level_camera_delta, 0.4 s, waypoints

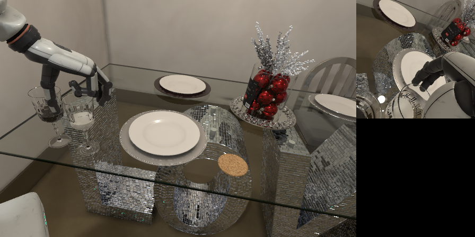R -261 304 504, 1 100 0, 80 0 59, 100, tips 22 6 177, 34 127 178, 9 126 178, -14 57 94, -30 56 85. Camera 1251, 5 55 83, 100 -9 0

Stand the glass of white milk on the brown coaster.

R499501502500500500488t500505500i500494500m500492500r500500500l500500500
